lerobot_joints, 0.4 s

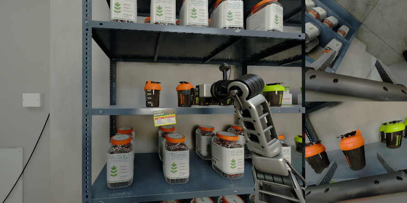R joints 150 103 -73 120 -125 89 23, 255 -572 1361, 80 -60 0, -60 -80 0, 110. L joints 142 20 -77 72 -57 106 -134, 359 39 1354, 31 -29 -91, 40 90 -15, 110. Torso joints 374. Camera 98 -68 1320, 65 -76 0, -76 -65 0
{"right_j1.pos": 150.4, "right_j2.pos": 103.0, "right_j3.pos": -72.8, "right_j4.pos": 120.1, "right_j5.pos": -125.0, "right_j6.pos": 89.5, "right_j7.pos": 22.6, "right_grip.pos": 100, "left_j1.pos": 141.7, "left_j2.pos": 20.1, "left_j3.pos": -76.8, "left_j4.pos": 71.6, "left_j5.pos": -56.5, "left_j6.pos": 105.9, "left_j7.pos": -133.6, "left_grip.pos": 100, "t1.pos": 373.6}

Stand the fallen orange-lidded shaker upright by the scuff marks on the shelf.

{"done": true}
